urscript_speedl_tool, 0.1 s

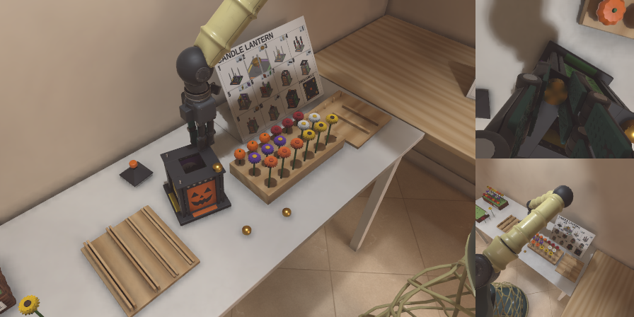R -100 705 740, 0 100 0, 63 0 -77, 21. Base. Camera 878, 0 73 69, 100 0 0

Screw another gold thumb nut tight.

speedl(in_tool([-0.001, 0.000, -0.010, 0.03, -0.06, 2.02]), a=5)
rq_move(229)
set_base([0.000, 0.000, 0.00])
